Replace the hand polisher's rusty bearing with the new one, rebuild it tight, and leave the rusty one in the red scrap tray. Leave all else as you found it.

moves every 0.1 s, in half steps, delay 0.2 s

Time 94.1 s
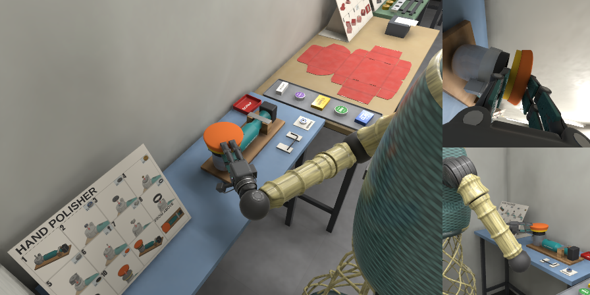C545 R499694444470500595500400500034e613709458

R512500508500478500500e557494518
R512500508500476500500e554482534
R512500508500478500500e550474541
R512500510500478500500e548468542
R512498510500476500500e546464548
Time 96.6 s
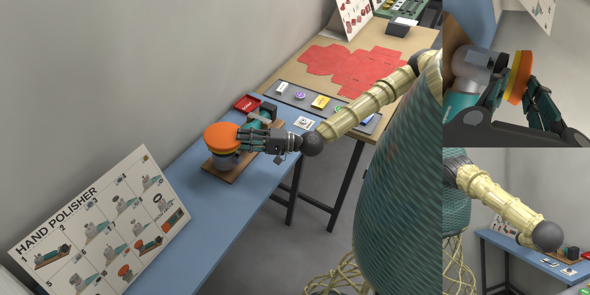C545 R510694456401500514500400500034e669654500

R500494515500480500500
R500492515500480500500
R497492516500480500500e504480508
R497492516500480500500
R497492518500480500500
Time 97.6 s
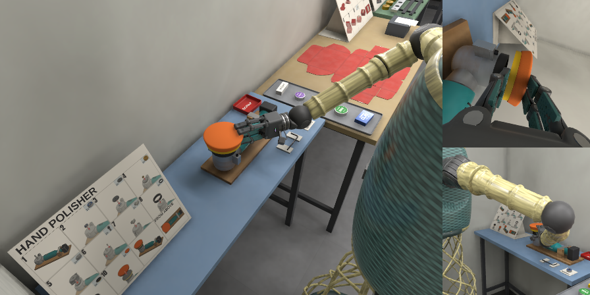C545 R510694464407500464499400500035e667636509

R493492515499488502500
R495492511499494502500
R497492510499500502500
R498492508499502502500
hold
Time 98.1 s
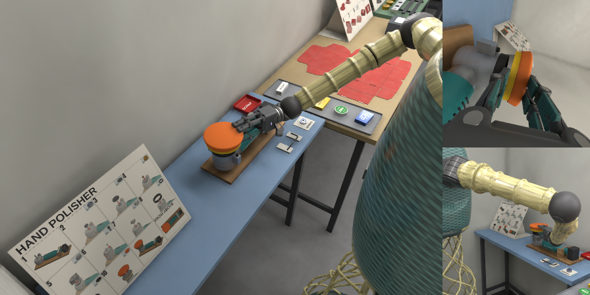C545 R508694467415501447499400500034e658630513

hold
hold
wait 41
R498494506499504502514
R500498508499504502513e500496500
Re499496502
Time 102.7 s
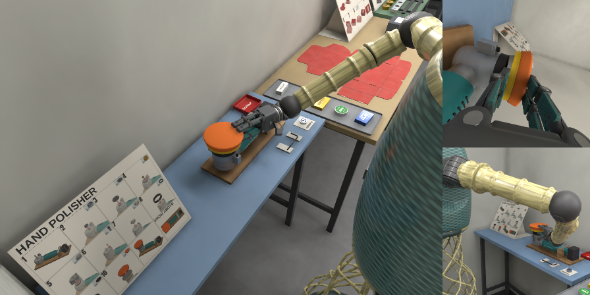C545 R508694467416501446499400500034e658629513

R501500498499504502500
R500500492500510500500
R504498489500518500500e519508493
R509500486500526500500e529514488
R510498482500532500500e536524484
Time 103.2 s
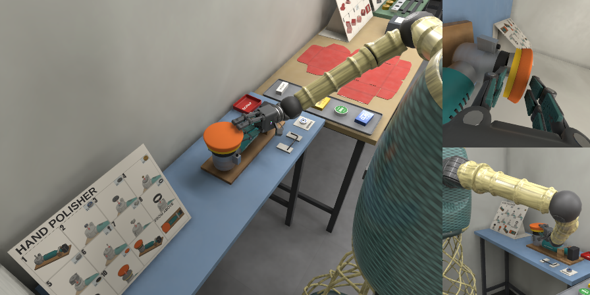C545 R508694468413500450500400500048e659629513

R508500480500536500500e535530482
R507500479500536500500
R503500478500536500500
R501500477500536500500
R501498477499536502500
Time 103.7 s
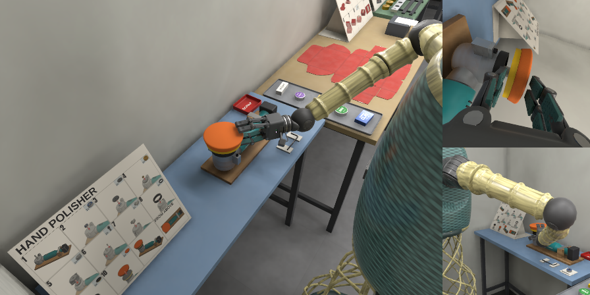C545 R510694464403500477500400500048e667636509

R499500477499538502500
R498502479500538500500e477552487
R496500480500538500500
R496500480500540500500
R493500481500540500500
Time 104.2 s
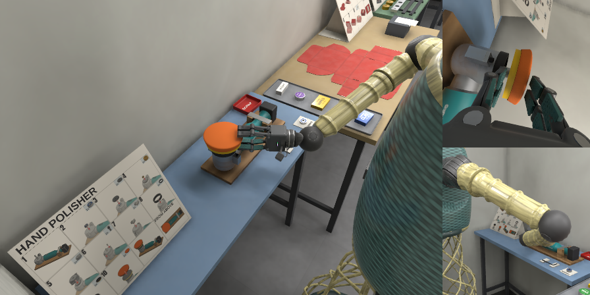C545 R511694458400500510500400500048e665647505

R491502481500538500500
R490500480502538501500e443578468
R490498480502540501500
R488496479499540502500
R485498481499540502500
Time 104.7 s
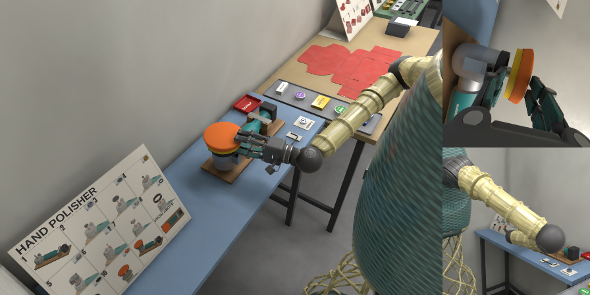C545 R509695453410500543499400500048e653664500

R483498482499540502500
R483498482500540500500e424580441
R484498483500540500500
R484498484501540503500
R481498486501540503500e428568427
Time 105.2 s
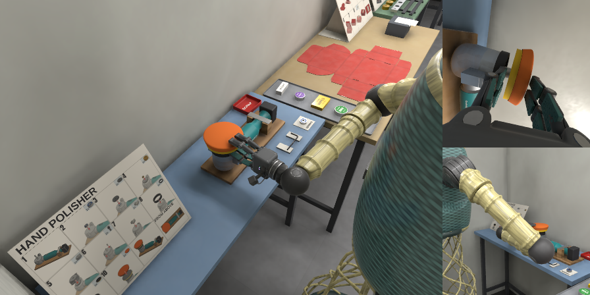C545 R505694448430501571499400500048e635684487

R481498488499540502500e442576411
R480498490499540502500e449574402
R484498491502534501500e457558415
R488498492502526501500e468542435
R492498498501516503500e481524461
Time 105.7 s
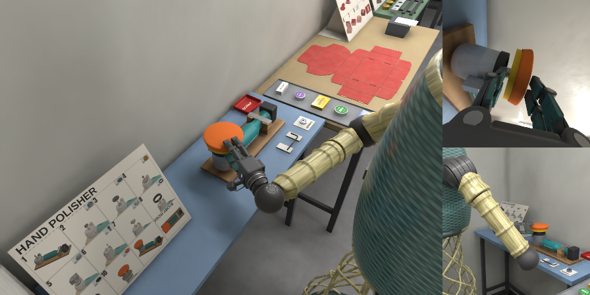C545 R501694445459501591500400501048e619703467

R498500499
hold
R500500500500500500500
R500498500500500500460
R501498498500500500460
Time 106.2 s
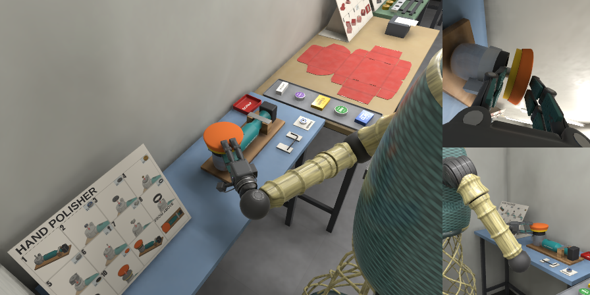C545 R499694444471500596500400500048e614709458

R501500498500500500460
R498498499500500500465
hold
hold
hold
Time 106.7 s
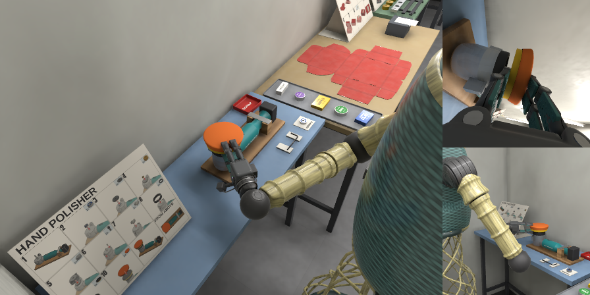C545 R499694444471500596500400500034e614709458

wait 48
R502498501500494500500e515500505
R505498504500488500500e534502506
R511498505500478500500e558500510
R515498507500472500500e570490524
R514498509500470500500e568474542
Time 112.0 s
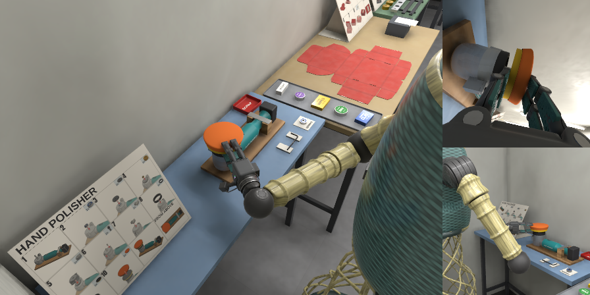C545 R500694444465500594500400500034e617709458

R514498509500470500500e562464551
R514498509502470501500e553450565
R513498510502470501500e549442570
R513498510502470501500
R513498512502470501500
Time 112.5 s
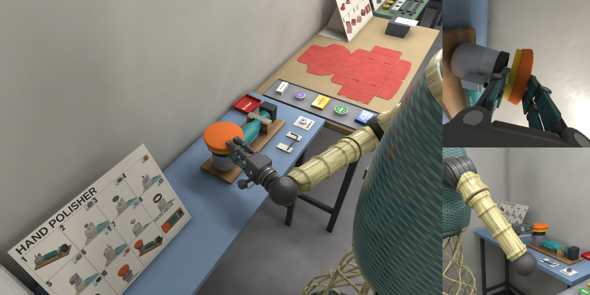C545 R504694447439500579500400500034e635701470

R513498512502470501500
R512498514502470501500
R510498514502472501500e554438542
R510498514500472500500e551440537
R510498514500472500500e548438534
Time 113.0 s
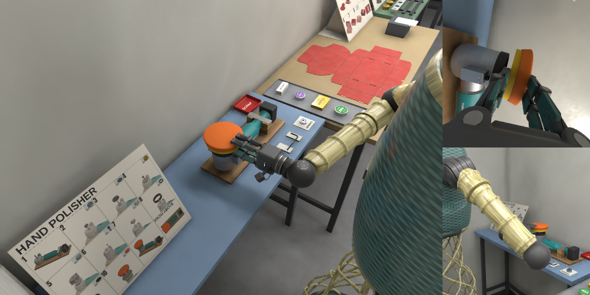C545 R507694450417500556500400500034e650683487

R510496516500472500500e544436533
R510496516500472500500e542438528
R508496515500472500500
R508496515500472500500
R508494515500472500500
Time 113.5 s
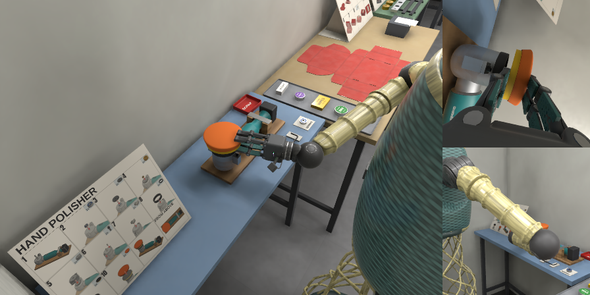C545 R509694454405500532500400500034e663665496

R505494516500472500500
R505494516502472501500
R505492518502472501500
R503492518500474500500e517470507
R503492518500474500500e505468512
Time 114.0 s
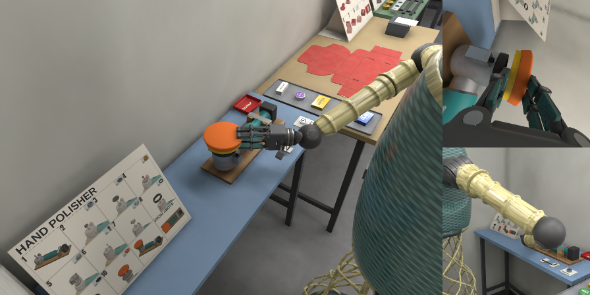C545 R510694459400500499500400500034e671651501

R500492519500476500500e492460520
R500492521502476501500
R498492520502476501500
R495492522500476500500e476468518
R493492521499476502500e475476513
